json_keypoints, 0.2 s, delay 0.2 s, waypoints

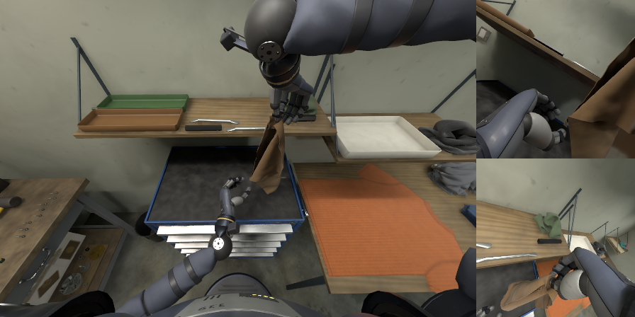R 482 -105 1408, 0 0 -100, 73 -68 0, 0, tips 15 45 122, 21 58 125, 4 53 125, -13 50 121, -27 52 109. L 451 -24 1128, 69 -70 -19, -72 -62 -31, 26, tips 15 -26 124, 21 -68 125, 4 -67 125, -12 -68 122, -28 -70 109. Base. Head 0 49. Camera 128 0 1647, 66 0 -75, 0 -100 0
{"right": {"points": [481.8, -104.9, 1527.6, 474.4, -98.5, 1407.6, 489.0, -112.2, 1407.6], "thumb": [15.4, 45.3, 122.4], "index": [20.6, 57.9, 125.4], "middle": [3.7, 53.2, 125.0], "ring": [-12.5, 50.2, 121.2], "little": [-27.4, 52.1, 109.3]}, "left": {"points": [369.2, 59.9, 1151.3, 434.7, -38.8, 1121.1, 468.2, -10.1, 1135.6], "thumb": [14.7, -26.0, 124.2], "index": [21.1, -67.6, 125.4], "middle": [3.9, -67.3, 125.3], "ring": [-12.3, -68.3, 122.0], "little": [-27.8, -70.0, 109.2]}, "base": [0.0, 0.0, 0.000], "head": [0.001, 0.849]}

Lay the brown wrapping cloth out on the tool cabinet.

{"right": {"points": [482.7, -104.3, 1527.4, 475.2, -98.4, 1407.3, 489.9, -112.0, 1407.4], "thumb": [16.7, 56.8, 117.1], "index": [20.0, 48.6, 122.1], "middle": [4.3, 48.6, 122.4], "ring": [-12.5, 51.0, 121.2], "little": [-27.3, 52.1, 109.3]}, "left": {"points": [382.2, 52.6, 1150.6, 447.5, -46.1, 1119.7, 481.6, -16.9, 1134.8], "thumb": [14.7, -24.9, 124.2], "index": [21.1, -68.3, 125.4], "middle": [4.0, -67.9, 125.6], "ring": [-12.2, -68.3, 122.0], "little": [-27.8, -69.9, 109.1]}, "base": [0.4, 0.0, 0.000], "head": [0.001, 0.848]}
